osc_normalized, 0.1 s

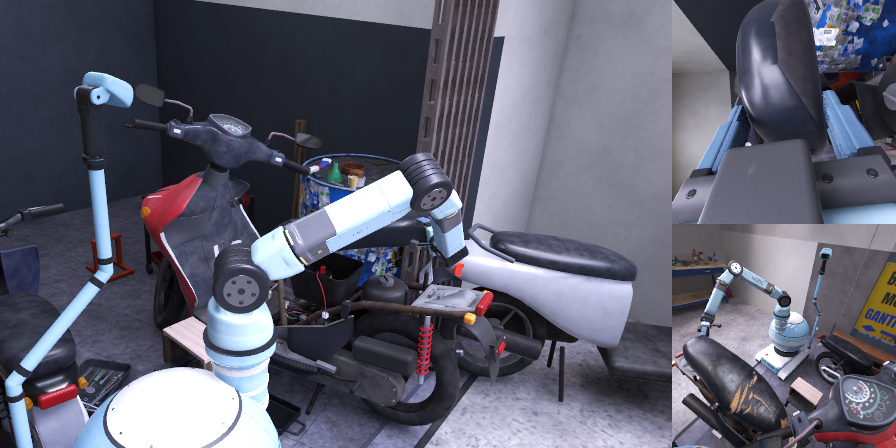R 956 -16 900, 56 82 -15, 9 -23 -97, 77. Camera -631 -955 1674, 70 59 -39, 66 -74 7

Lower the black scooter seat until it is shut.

[0.013, -0.049, -0.135, 0.054, 0.011, -0.005, -0.45]
